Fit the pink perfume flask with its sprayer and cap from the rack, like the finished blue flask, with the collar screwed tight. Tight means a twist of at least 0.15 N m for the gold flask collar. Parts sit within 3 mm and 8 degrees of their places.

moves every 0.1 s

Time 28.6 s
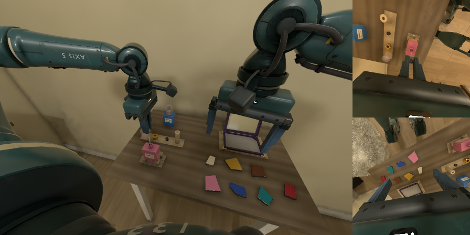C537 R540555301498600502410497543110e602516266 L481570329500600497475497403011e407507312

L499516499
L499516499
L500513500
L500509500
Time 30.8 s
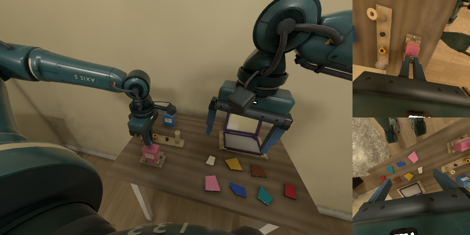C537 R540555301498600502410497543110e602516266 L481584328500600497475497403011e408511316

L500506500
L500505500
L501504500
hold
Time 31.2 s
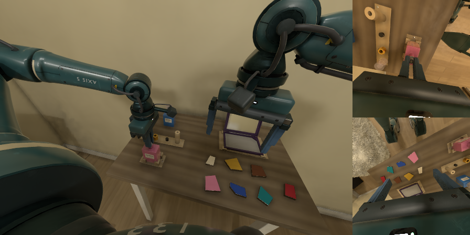C537 R540555301498600502410497543110e602516266 L481586329500600497475497403011e408511316

L500500500
hold
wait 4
L500500499500500500513
hold
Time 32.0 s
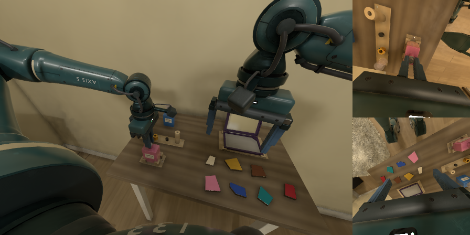C537 R540555301498600502410497543110e602516266 L481586328500600497475497403018e408511316

hold
hold
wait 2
L500496500
L500491500500500500504
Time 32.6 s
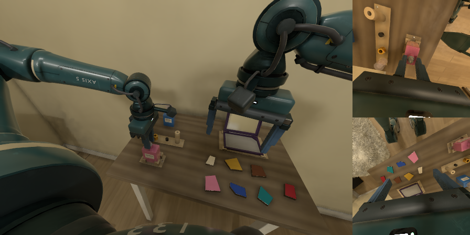C537 R540555301498600502410497543110e602516266 L481585328500600497475497403024e408511316

L500487501
L500485502500500500507
L500484505
L500485510500500501503
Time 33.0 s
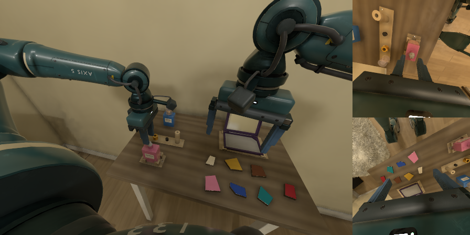C537 R540555301498600502410497543110e602516266 L481579329500600497475497403032e407510314

L500489518
L500494524500500500504
L499500526
L499505525
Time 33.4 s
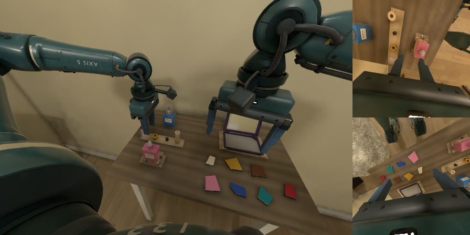C537 R540555301498600502410497543110e602516266 L481576339500600497475497403039e409508315

L500509524
L500511524
L499513522
L500515519500501500505
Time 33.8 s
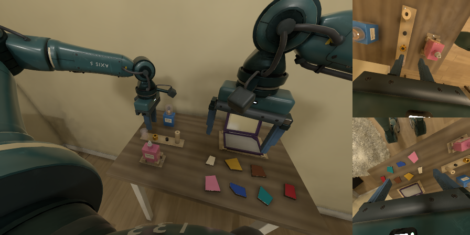C537 R540555301498600502410497543110e602516266 L481581349500600497475497403039e413509319

L500516515
L500517511e504508507
L499519509501499500497
L499522508
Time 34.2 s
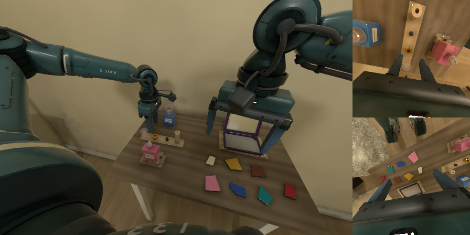C537 R540555301498600502410497543110e602516266 L481589354499600497475497403042e416512322

L500521505
L500518503
L500514501
L500510500
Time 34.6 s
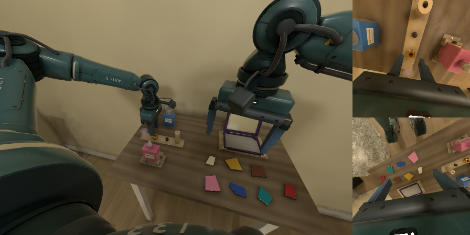C537 R540555301498600502410497543110e602516266 L481597356499600497475497403041e418514324

L500505500
hold
L500500500
hold
L500500500500500500503
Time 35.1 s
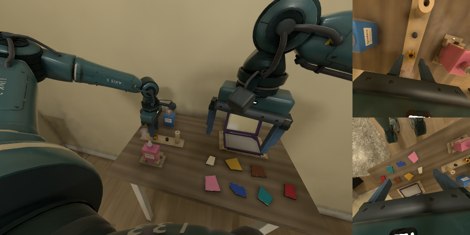C537 R540555301498600502410497543110e602516266 L481598356499600497475497403041e418514324

L500503500
L500506500500500500495
L500509500
L501511500500500500497
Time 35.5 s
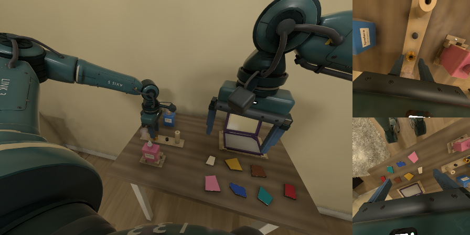C537 R540555301498600502410497543110e602516266 L481601356499600497475497403036e419515325

L501513500
L500512501
L500510501
L500507501
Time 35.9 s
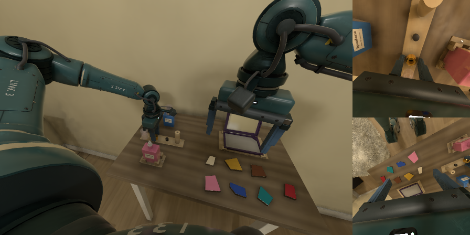C537 R540555301498600502410497543110e602516266 L481606356499600497475497403036e420516326

L500504500
L500501500500500500503
hold
hold
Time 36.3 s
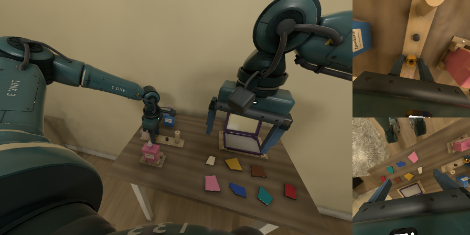C537 R540555301498600502410497543110e602516266 L481607356499600497475497403039e421516327

L500500500500500500496
hold
hold
hold
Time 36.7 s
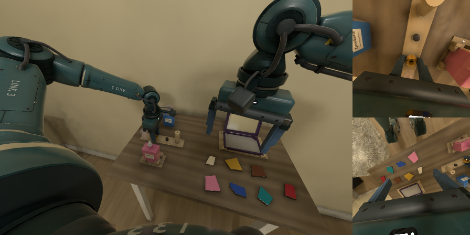C537 R540555301498600502410497543110e602516266 L481607356499600497475497403035e421516327

L500500499500500500493
hold
L500500500500500500493
hold
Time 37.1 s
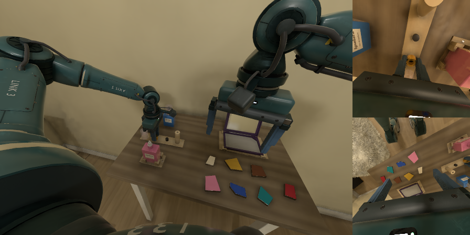C537 R540555301498600502410497543110e602516266 L481606356499600497475497403025e421516327

hold
hold
L500500500500500500493
L500500500500500500504
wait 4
L500496500
L500492500
L500488500
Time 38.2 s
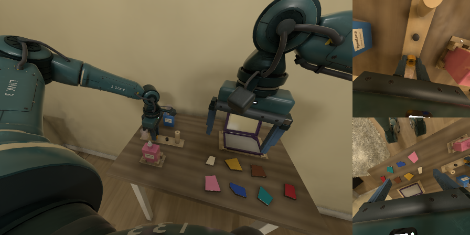C537 R540555301498600502410497543110e602516266 L481605356499600497475497403025e420516326

L500485500
L500481499
L500477498
L501475496
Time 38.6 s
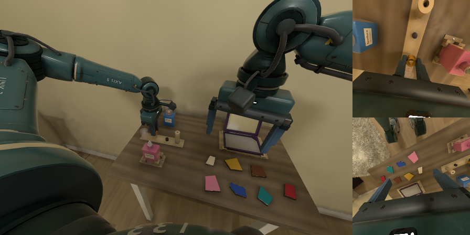C537 R540555301498600502410497543110e602516266 L481597356499600497475497403025e418513324

L501475494
L501477492
L500480491
L500482488
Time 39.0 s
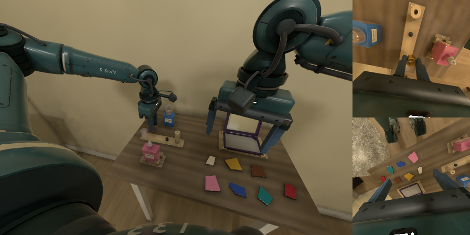C537 R540555301497600502410497543110e602516266 L481586353499600497475497403025e416510321

L500483485
L500483480
L500484478
L500488477
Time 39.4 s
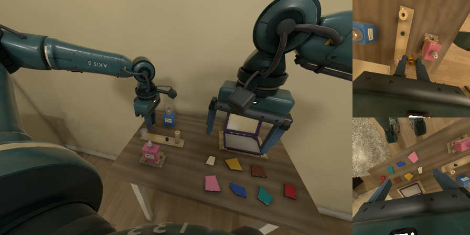C537 R540555301497600502410497543110e602516266 L481579344499600498475498403025e412507317

L500491476
L500496476
L501500478
L501502481
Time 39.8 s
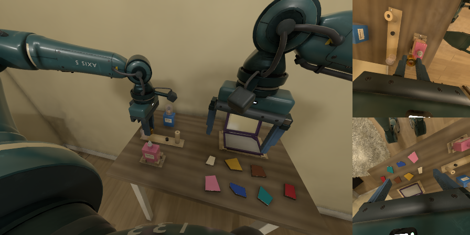C537 R540555301497600502410497543110e602516266 L481577334499600498475497403025e409507314

L501502484
L501502487
L501503491
L500502496
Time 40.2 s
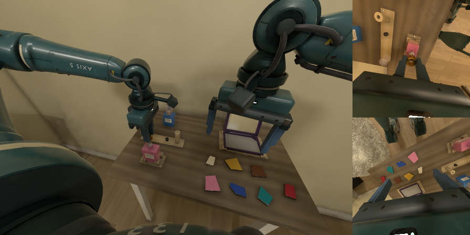C537 R540555301498600502410497543110e602516266 L482578328499600497475497403025e409506314

hold
L500500500
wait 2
L500502501
L500505501
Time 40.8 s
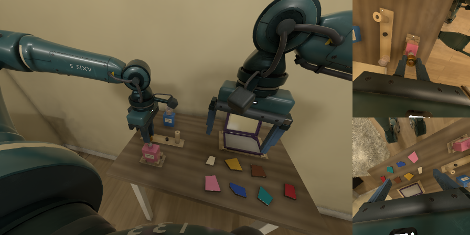C537 R540555301498600502410497543110e602516266 L482578328499600497475497403025e409506314

L500506501
L500505500
L500505500
L500505500
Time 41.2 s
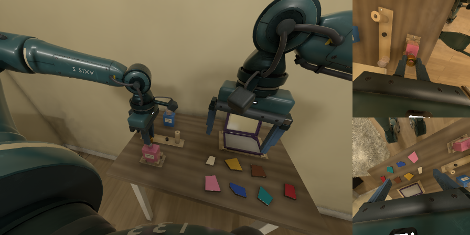C537 R540555301498600502410497543110e602516266 L482581328499600497475497403025e409507314

L500505500
L500505500
L500506501
L500506500
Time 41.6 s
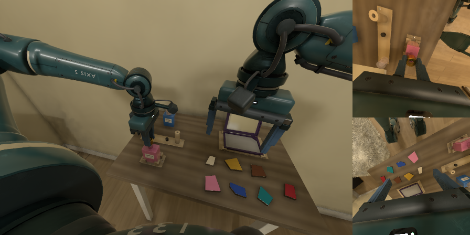C537 R540555301498600502410497543110e602516266 L482583328499600497475497403025e410507315

L500505500e498506502
L500505500
L500506500
L500505500
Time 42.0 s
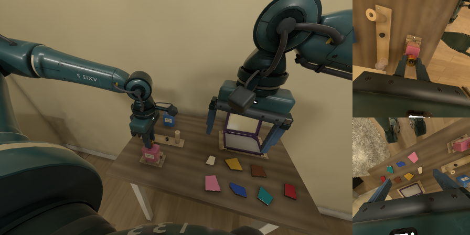C537 R540555301498600502410497543110e602516266 L482585328499600497475497403025e410509316

L500505500
L500505500
L500500500
hold
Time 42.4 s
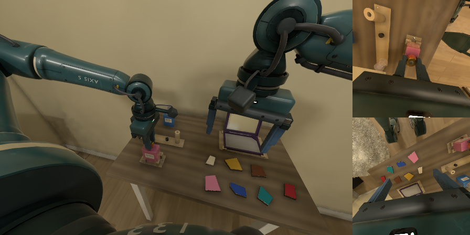C537 R540555301498600502410497543110e602516266 L482587329499600497475497403025e410509316

hold
hold
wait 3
L500500500500503500500
L500501500500507500500
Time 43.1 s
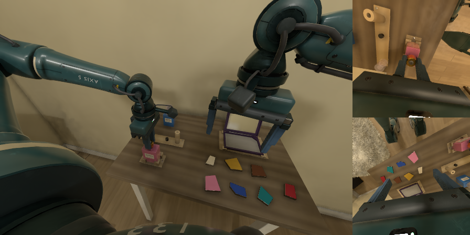C537 R540555301498600502410497543110e602516266 L482587328499600497472497404025e410509316

L500502500500512500500
L500503500500516500500
L500503500500518500500
L500502500500518500500
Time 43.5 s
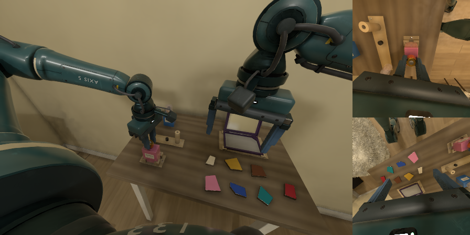C537 R540555301498600502410497543110e602516266 L482587328498600498450497413025e410510317

L500502500500518500500
L500501500500519500500
L500501500500519500500
L500502500500518500500
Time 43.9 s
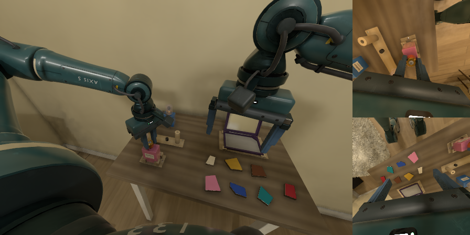C537 R540555301498600502410497543110e602516266 L481587328498600498428497430025e409510317

L500501500500518500500
L500501500500519500500
L500502500500519500500
L500502500500518500500
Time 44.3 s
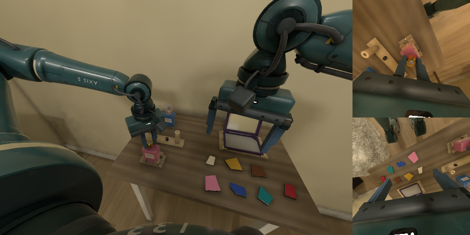C537 R540555301498600502410497543110e602516266 L481587327497600499412497453025e409511317

L500501500500518500500
L500501500500518500500
L500501500500519500500
L500502500500519500500
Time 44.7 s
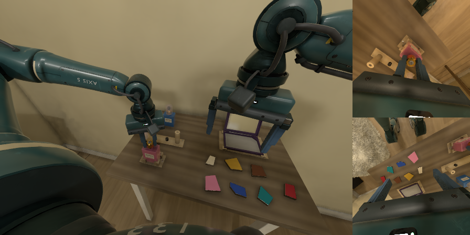C537 R540555301498600502410497543110e602516266 L480587327497600500402497479025e409512317

L500502500500518501500
L500501500500518501500
L500501500500518500500
L500502500500518500500
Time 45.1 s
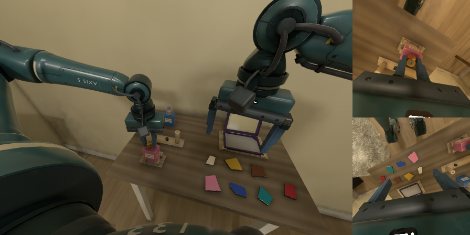C537 R540555301498600502410497543110e602516266 L480587327497600500400497507025e408512317

L500501500499518500500
L500501500499518500500
L500502500500518500500
L500502500500519500500
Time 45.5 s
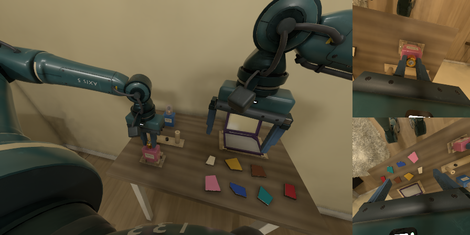C537 R540555301498600502410497543110e602516266 L480587327497600501406497534025e408513317

L500501500500519500500
L500501500500518500500
L500501500500518500500
L500501500500518500500
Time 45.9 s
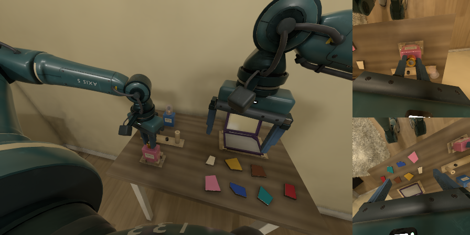C537 R540555301498600502410497543110e602516266 L479587327497600502419497559025e408513317

L500501500500518500500
L500502500500518500500
L500501500500518501500
L500501500500518501500
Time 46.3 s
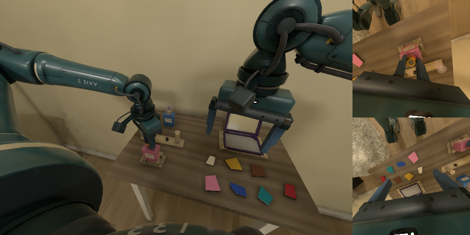C537 R540555301498600502410497543110e602516266 L479587327498600503438496579025e408513317

L500502500500516500500
L500502500500512500500
L500502500500507500500
hold
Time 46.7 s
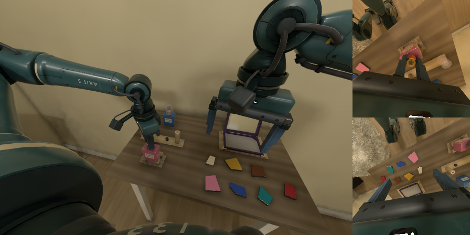C537 R540555301498600502410497543110e602516266 L479587328498600503451497587025e408514317

hold
L500500500500500500515
L500500500500500500510
hold
